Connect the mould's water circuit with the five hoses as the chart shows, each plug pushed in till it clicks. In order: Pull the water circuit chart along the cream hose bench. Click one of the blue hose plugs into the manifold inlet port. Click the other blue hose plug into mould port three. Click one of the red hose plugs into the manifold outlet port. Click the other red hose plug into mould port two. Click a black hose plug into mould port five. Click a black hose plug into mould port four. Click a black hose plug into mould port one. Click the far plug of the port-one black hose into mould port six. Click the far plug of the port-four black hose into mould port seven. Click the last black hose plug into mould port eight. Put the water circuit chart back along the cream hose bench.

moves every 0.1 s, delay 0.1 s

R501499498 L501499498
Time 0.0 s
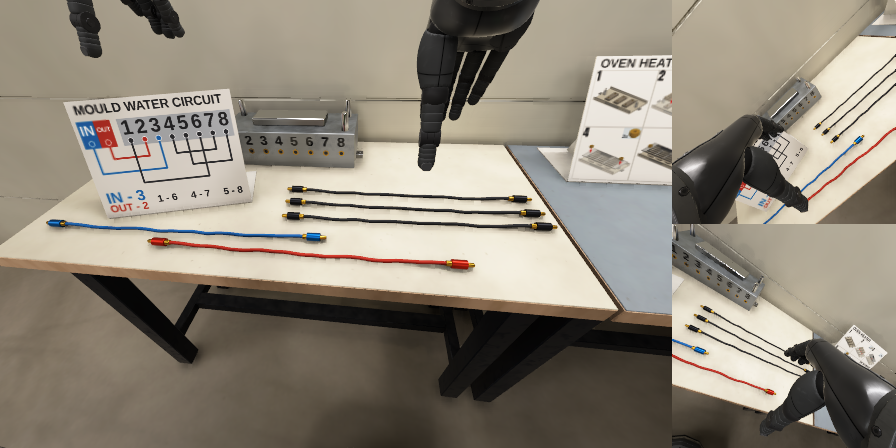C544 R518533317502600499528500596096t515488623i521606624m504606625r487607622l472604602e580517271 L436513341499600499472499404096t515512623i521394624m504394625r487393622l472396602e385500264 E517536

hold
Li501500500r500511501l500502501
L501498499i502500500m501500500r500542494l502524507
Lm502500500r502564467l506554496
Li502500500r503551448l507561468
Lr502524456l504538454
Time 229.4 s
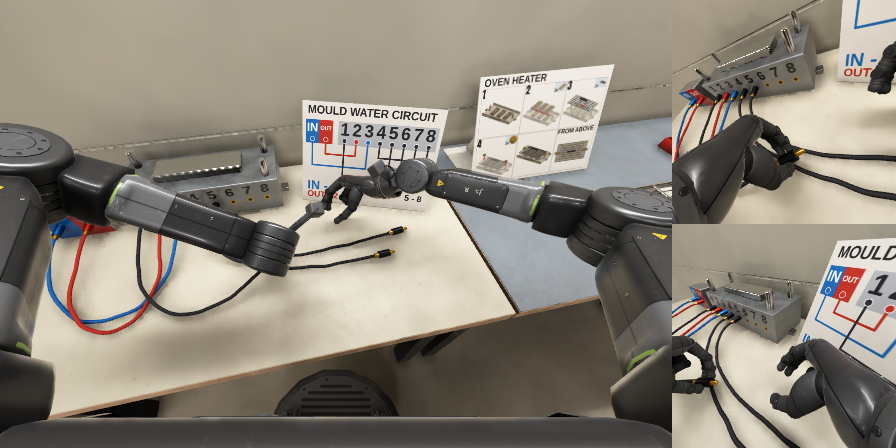C553 R491625352446578468448499585033t514523625i524571625m506572625r490540566l479539560e591573300 L459634327513599508573496431012t514467624i523440625m507439624r490457556l478458551e400554305 E500552

L476498515499481498500
L475498516499481498500
L475498516498481497500
L475498516498481497500
L475498516498480497500
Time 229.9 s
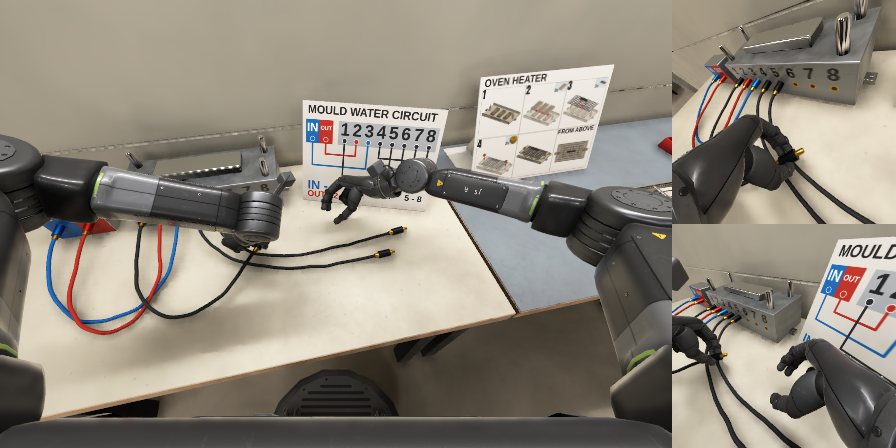C553 R491626352446578468448499585033t514523625i524571625m506572625r490540566l479539560e591573300 L447634336515599509591490459012t514466623i523439625m507439624r490457556l478458551e394554301 E500552

L476498516499481498500
L476498516499481498500
L476499516498481498500
L475499516498481498500
L477499516499482498500
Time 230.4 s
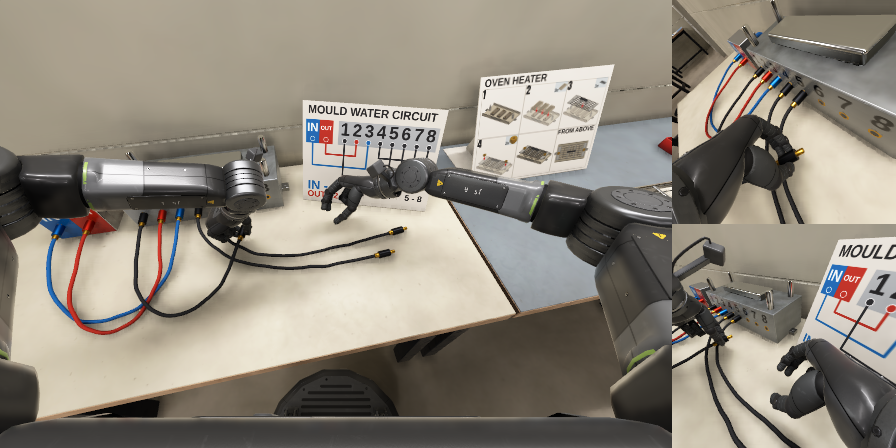C553 R491626352446578468448499585033t514523625i524571625m506572625r490540566l479539560e591573300 L435634344516598511599485492012t514466623i523439625m507439624r490457556l478458551e390555299 E500552

L481500518499485498500
L487501519499489498500
L492501520499492499500
L495501519500494500500
L498501514t505467485i498517494m498516493
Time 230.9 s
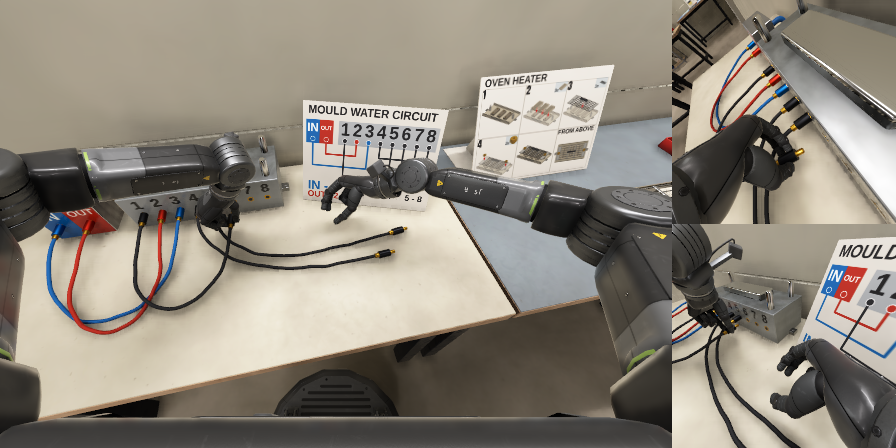C553 R491626352446578468448499585033t514523625i524571625m506572625r490540566l479539560e591573300 L426635354516598513597482517012t514466623i523439625m507439624r490457556l478458551e392556300 E500552

L499500509501498500500
L499499503
hold
Lt505469487m500515493
Lt504470487i498516494
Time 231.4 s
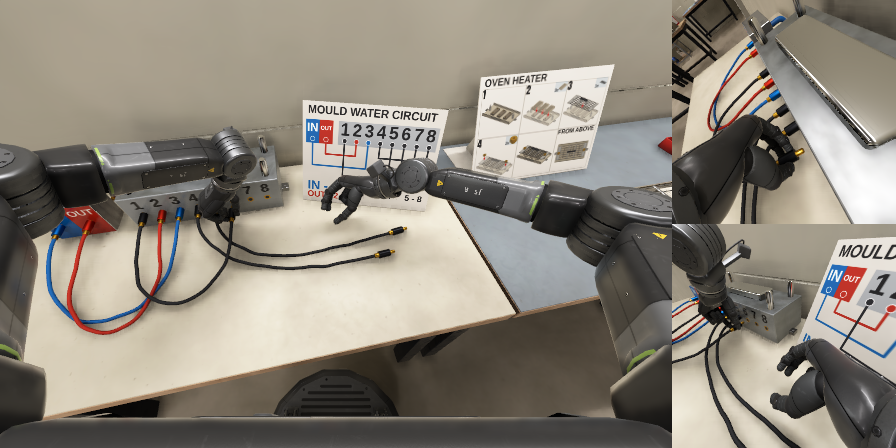C553 R491625352446578468448499585033t514523625i524571625m506572625r490540566l479539560e591573300 L425635358516598514596482520012t514466624i524440625m506439625r490457556l478458551e394557301 E500552

Lt504471488i498515494m500514494
Lt504472489i497514495m499513494
Lt504473490
Lt504474491i497513496m498512495
L500499499t504475491i498512496
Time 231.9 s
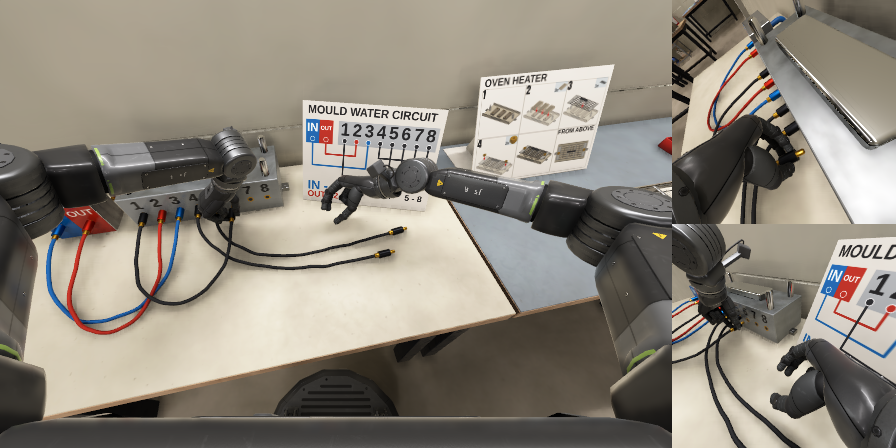C553 R491626352446578468448499585033t514523625i524571625m506572625r490540566l479539560e591573300 L425635358516598514596482520013t514467624i524440625m507439625r490457556l478458551e394557301 E500552

Lt503477492
Lt503479493i498511496m500510496
Lt503481494i499510497
Lt503482494m500509497
Lt502483494i499509497m499508497
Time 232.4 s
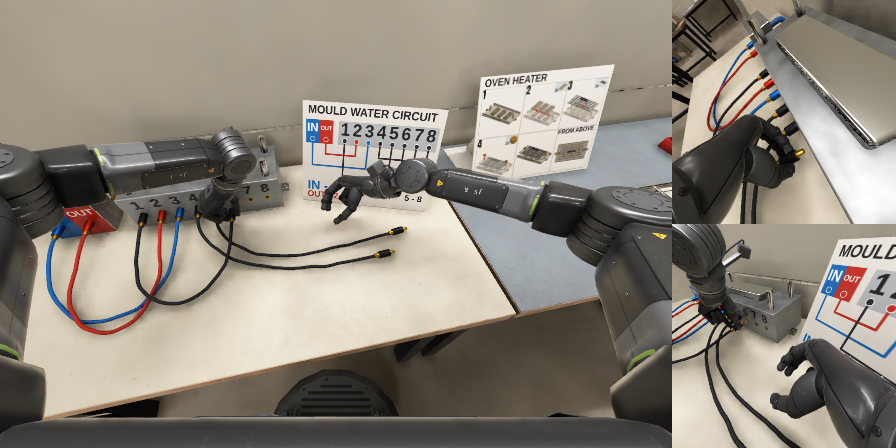C553 R491626352446578468448499585033t514523625i524571625m506572625r490540566l479539560e591573300 L425635358515598514596482520013t514468625i524440626m507439625r490457556l478458551e394557301 E500552

L500499502t502484495i498508497
L499499506t502485496m499507497
L499499508
L499499509t502483495m500508497
L499499508
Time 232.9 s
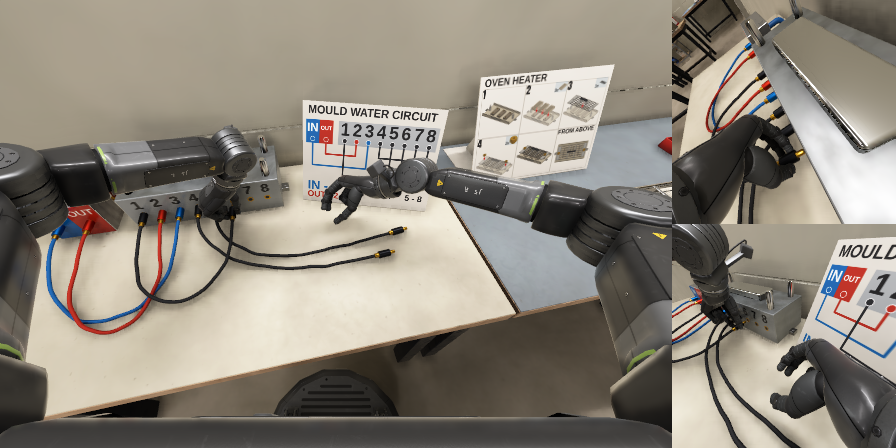C553 R491626352446578468448499585033t514523625i524571625m506572625r490540566l479539560e591573300 L425635361516598514596482520014t514468625i524440625m506439626r490457556l478458551e395557302 E500552

L499498506
L500498504
L500498503t502484495i499507498m499507497
hold
L500498502
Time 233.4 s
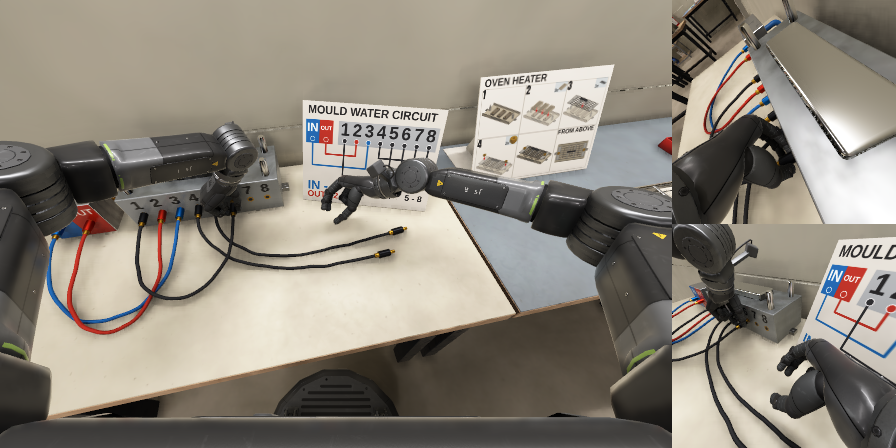C553 R491625352446578468448499585033t514523625i524571625m506572625r490540566l479539560e591573300 L424635364515598513596482521013t514468625i524440626m506440626r490457556l478458551e397558303 E500552

Lt502485496m500506497
hold
hold
L500498502t502486496
L500498503
L499498504
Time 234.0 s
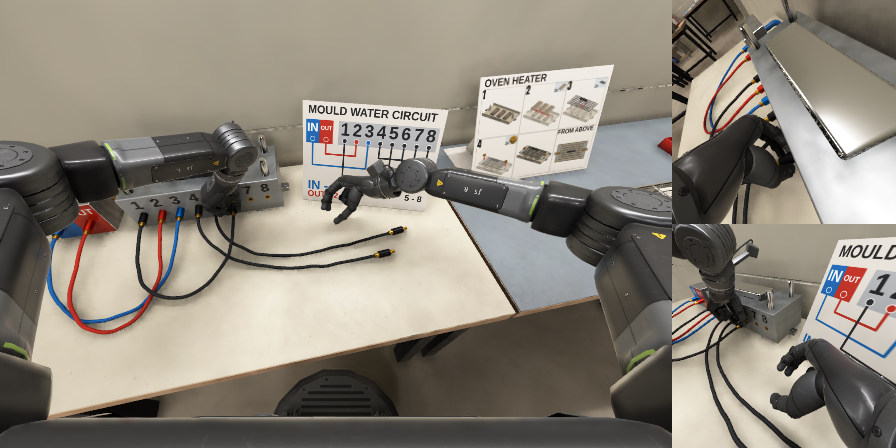C553 R491625353446578468448499585033t514523625i524571625m506572625r490540566l479539560e591573300 L424635364515598513596482521014t514468625i524440626m506439625r490457556l478458551e397558303 E500552

L499498505
L499499506
L498499507
hold
hold
